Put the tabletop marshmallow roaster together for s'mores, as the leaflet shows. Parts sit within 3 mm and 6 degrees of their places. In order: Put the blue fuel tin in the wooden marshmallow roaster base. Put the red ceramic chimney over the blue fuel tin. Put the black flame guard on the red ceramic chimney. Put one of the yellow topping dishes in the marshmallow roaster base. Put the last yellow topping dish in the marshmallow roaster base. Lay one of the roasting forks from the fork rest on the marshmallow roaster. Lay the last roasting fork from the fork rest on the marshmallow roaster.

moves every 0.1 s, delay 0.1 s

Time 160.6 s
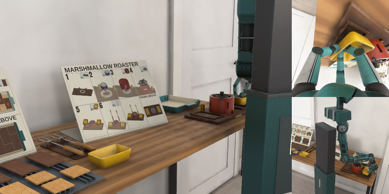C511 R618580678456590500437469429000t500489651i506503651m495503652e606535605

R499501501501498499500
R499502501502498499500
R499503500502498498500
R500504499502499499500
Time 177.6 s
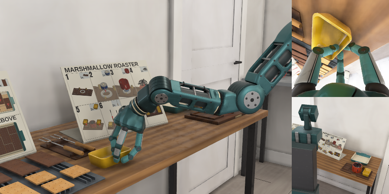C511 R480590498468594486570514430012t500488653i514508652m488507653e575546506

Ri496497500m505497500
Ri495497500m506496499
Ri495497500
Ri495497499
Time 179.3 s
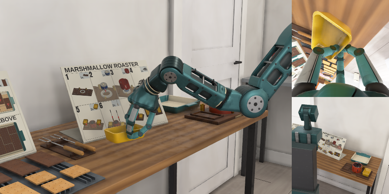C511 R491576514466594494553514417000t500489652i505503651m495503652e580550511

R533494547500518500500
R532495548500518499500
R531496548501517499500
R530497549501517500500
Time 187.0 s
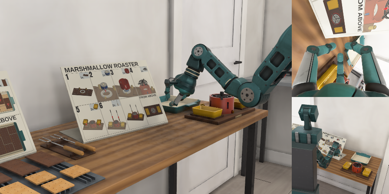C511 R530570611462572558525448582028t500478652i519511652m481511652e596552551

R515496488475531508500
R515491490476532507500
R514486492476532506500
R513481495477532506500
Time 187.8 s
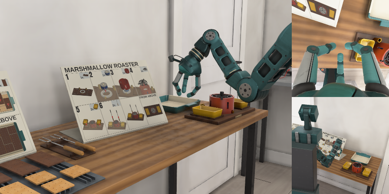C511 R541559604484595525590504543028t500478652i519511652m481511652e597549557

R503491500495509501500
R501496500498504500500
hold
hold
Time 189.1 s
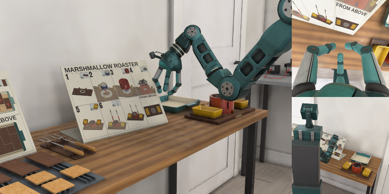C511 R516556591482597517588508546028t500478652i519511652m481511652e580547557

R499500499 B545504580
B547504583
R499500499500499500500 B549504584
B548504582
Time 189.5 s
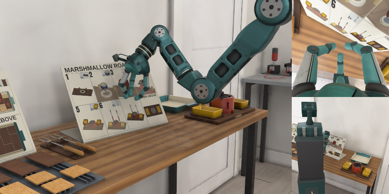C511 R483556566478597513576508565028t500478652i519511652m481511652e553547547

R500500499 B546504579
B543504574
B540503566
B534503557
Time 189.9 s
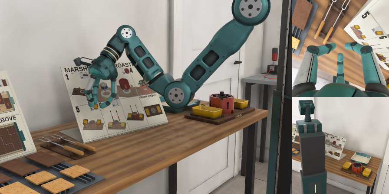C511 R456556534476597508559508580028t500478652i519511652m481511652e529547531

R501499501 B529502547
B522502535
B515502523
R502499502 B507501511
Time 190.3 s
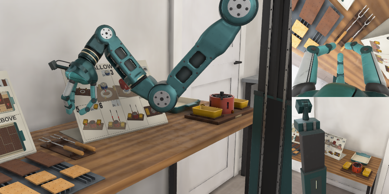C511 R444556513475597505548508587028t500478652i519511652m481511652e515547519

R502499503500501500500
R502499502
hold
hold
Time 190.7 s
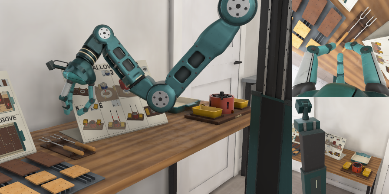C511 R444556513475597505548508587028t500478652i519511652m481511652e513547517

hold
Rt500499501i501501501m499501501 B500500500
Rt500488504i510506504m490506504
Rt500471505i529516505m471517505
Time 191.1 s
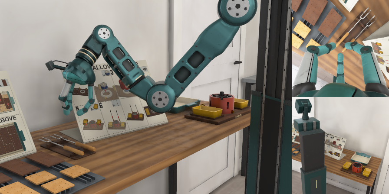C511 R443556512476597505548508587030t500477653i520512653m480512653e513547517

Rt500452502i543525501m457525501
Rt500452496i542524496m458524496
hold
Rt500486496
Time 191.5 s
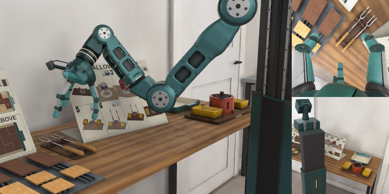C511 R443556512476597505548508587136t500423655i566538655m434538655e513547517

hold
hold
hold
R498502502t500509500i497498500m503498500
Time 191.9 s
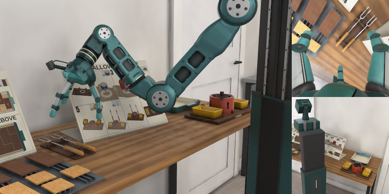C511 R443556512475597505548508587148t500415652i572542653m428542653e513547517

R496504504500501499500t500513500i492496500m508495500
R493507507501502499500t500512500i491495500m510494500
R490510509501503498500t500508499i491495499m509495499
R488513512501504498500t500505500i492495499m509495500
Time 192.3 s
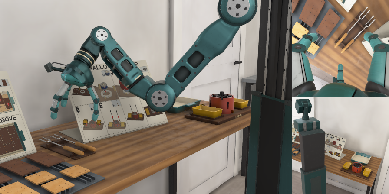C511 R441558514477597506550507587128t500429653i564537653m437536653e513547517

R486515514501504497500t500504500i491495499m510494500
R486516515502505497500t500505500i490494500m510494500
R486516514502505497500t500506500i489494500m510494500
R486516514502505497500t500507500i489494500m510494500
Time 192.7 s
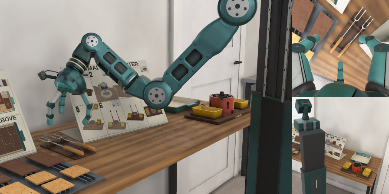C511 R436565520482598509555503583106t500436652i552530652m449529653e511545519

R486516514502505496500t500508500i490494500m510494500
R487517515502505495500t500508500i490494497m510494497
R487517515502505494500t500508500i490494493m510494492
R488517514503505494500t500508500i490494489m510494488
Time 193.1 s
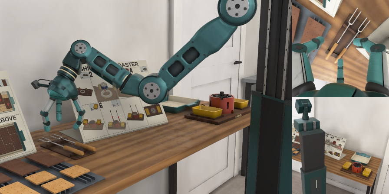C511 R431572527490599512561496579079t500445652i539522651m462522651e507541520

R489517513503505494500t500510498i489494487m510494487
R491517510503504495500t500512493i490494491m510494492
R494516508502503496500t500512489i491495495m509495496
R497514504t500512487i492495499m508495499
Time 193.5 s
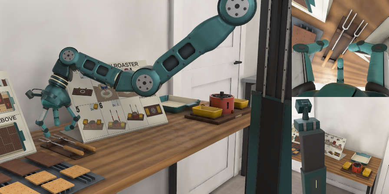C511 R427579532500599517566488575049t500459648i525515637m475514637e502535522

R499512502501501499500t500511491i495497500
R500509500t500508495i496498500m505497500
R500506500500500500500t500506499i497498500
Rt500505500
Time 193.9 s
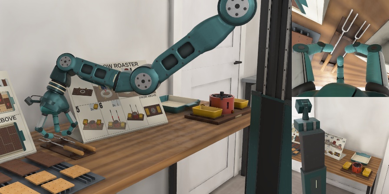C511 R426584533502598518566486574030t500473636i519511637m482510637e501534522

R500501500t500505500
Rt500502500
Rt500503498i496498497m504497497
Rt500503500i499500500m500500499
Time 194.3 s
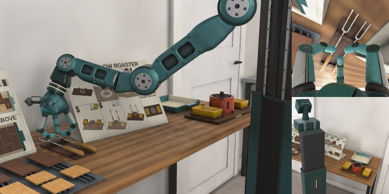C511 R426584533501598517566486574024t500477637i517510636m484509637e501534522

R500503499t500502499i497499499m502499499
R501507499t500504498i495497497m505497497
R501511498t500501500i500500501m500500501
R501514497i503502502m497502502
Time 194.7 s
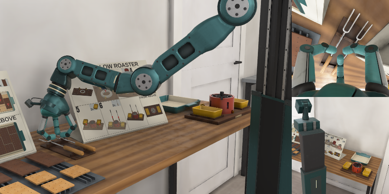C511 R426586532501598517566486574015t500481635i512507634m488507634e501535522

R501515497500499500500
R501513498t500500501
R500509499
R500506499
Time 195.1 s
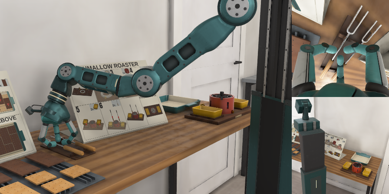C511 R427592531501598517566486574021t500481636i516509637m484509636e502536521

hold
hold
hold
Rt500505500i496497500m504498500
hold
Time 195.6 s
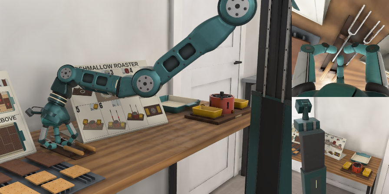C511 R427593531501598517566486574021t500481636i516509637m484509636e502536521

Rt500505500i495497500m504497500
Rt500504500i495497500m504497500
Rt500504500i495497500m504497500
Rt500499500i495497500m505497500
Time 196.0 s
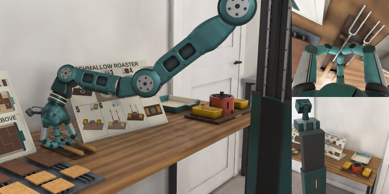C511 R427593531501598517566486574008t500488637i510506637m489506637e502536521

Ri495497499m505497499
Ri495497499m505497499
Rt500502499i498499498m502499498
Rt500505497i496498496m503498496
Rm504498496
R500498500i495497496
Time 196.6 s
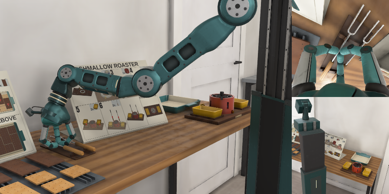C511 R427593531501599517566486574004t500487636i507504637m492504637e502536521

R500493500
R501486501501500500500
R502477501502500500500
R506469501505501500500
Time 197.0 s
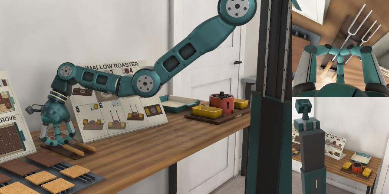C511 R427590531501598518566486574002t500487636i506504636m493504636e502536521

R512462503510502500500
R521459505514505500500
R529458508517508500500
R536461512518511500500
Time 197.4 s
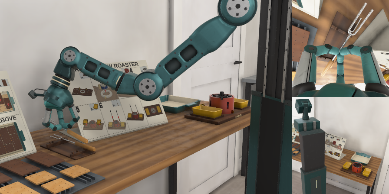C511 R431575533501595530568478570002t500488636i506504636m493504636e504539518

R540465517518513502500
R542472521517515503500
R544478526516517504500
R543483530514517505500
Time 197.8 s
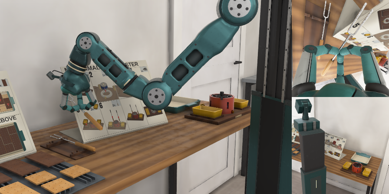C511 R447560540505586551579465550002t500488636i506504636m493504636e510545514

R543487535513517505500
R542491538513516505500
R540494541514516504500
R538495543514515503500
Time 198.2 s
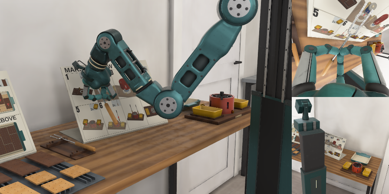C511 R465554554512576564591466524002t500488636i506504636m493504636e520552514

R537495544514514503500
R537496544514512503500
R537495544514512502500
R537495543514512500500t500503499
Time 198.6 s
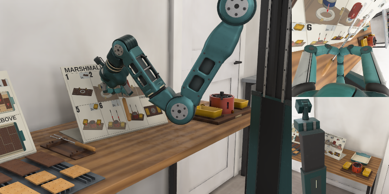C511 R481552572522563574595469499002t500488636i506504636m493504636e530557517

R536494543514511499500
R536494542515511499500
R537493542515510499500
R538493541514510498500
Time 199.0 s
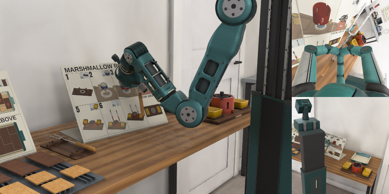C511 R497549590535548580593471477002t500488636i506504636m493504636e538560520

R539493540513510498500
R539493540513510498500
R540494540513510498500
R540494539513510498500
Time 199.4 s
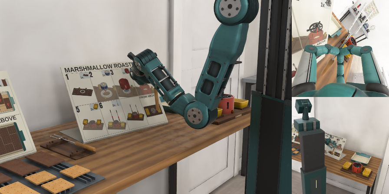C511 R514546607548532582587475458002t500488636i506504636m493504636e545562522

R541494539513510498500
R541495538512509498500
R542496538511509499500
R543496537510509500500
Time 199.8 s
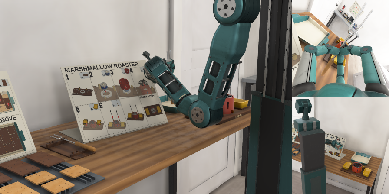C511 R531543623560516578579481442002t500488636i506504636m493504636e550562525

R544497537510508501500
R545498536509508501500
R546498534508507501500
R544500531508506502500
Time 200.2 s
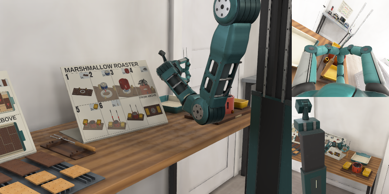C511 R550541638570506571571490431002t500488636i506504636m493504636e552561531

R539505526507505502500
R530510520505504502500
R521514514503502501500
R512514508
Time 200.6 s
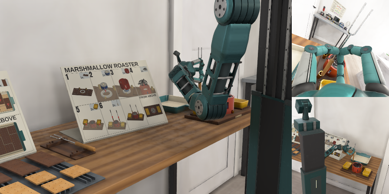C511 R567543648576501566566499424002t500488636i506504636m493504636e555560537

R505513503
R501509500
hold
hold
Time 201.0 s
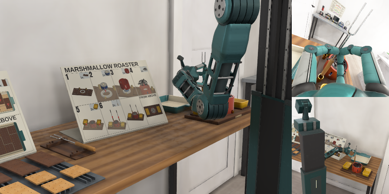C511 R570548650576500565565500424002t500488636i506504636m493504636e557560537

hold
R500501500500501501500
R500503499501502501500
R499504499501502501500
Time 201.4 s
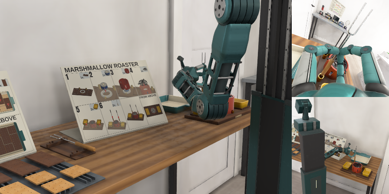C511 R570548650576501565565500424002t500488636i506504636m493504636e557560537

R499506500
R500506500500501500500
R501506500
R500505500
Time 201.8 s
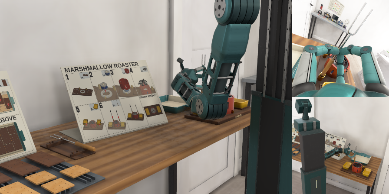C511 R570551650578500563563501422002t500488636i506504636m493504636e556560538

R500504500
hold
hold
hold
R500502499
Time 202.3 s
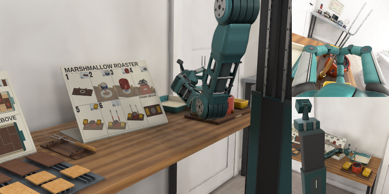C511 R570552650578500563563501422002t500488636i506504636m493504636e556560538

R500504499500499500500
R499508500500498499500
R499510500500497499500
R499512500
